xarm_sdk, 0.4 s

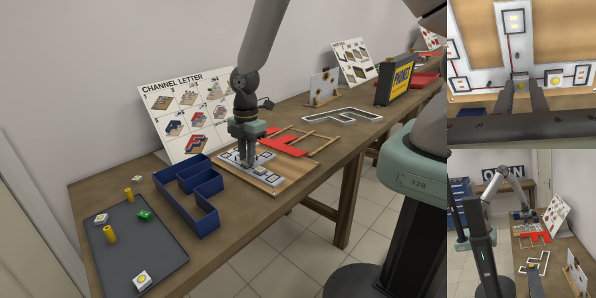R 231 -393 827, 7 0 -100, -1 100 0, 23. Camera 608 34 1148, -51 -73 -44, -78 62 -12
arm.set_servo_cartesian([231.1, -392.7, 827.1, 179.9, 3.9, -179.7])
arm.set_gripper_position(178)

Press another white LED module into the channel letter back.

arm.set_servo_cartesian([232.0, -395.5, 822.3, 180.5, 3.6, -179.7])
arm.set_gripper_position(0)
